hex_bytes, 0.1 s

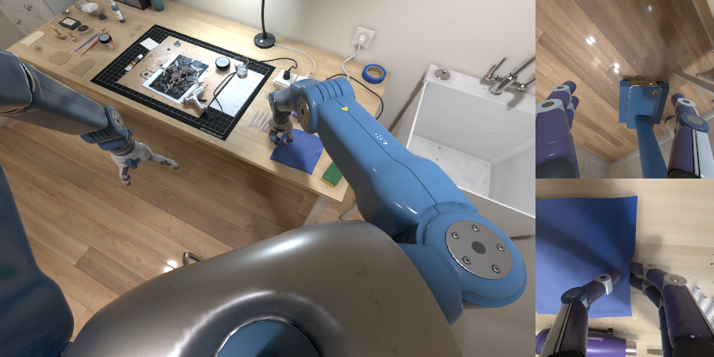R 60 807 544, 5 100 -1, -93 5 36, 12, tips 0 -15 145, 12 14 147, -12 13 147. L -359 634 311, 0 100 0, 95 0 31, 126, tips 0 75 145, 12 -74 147, -12 -74 147. Camera 1584, 1 91 42, 100 -1 0

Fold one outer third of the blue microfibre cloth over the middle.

800800800800800800FB580080D8008007EF7FF800800800800800800800800800000800800800800800800800800800
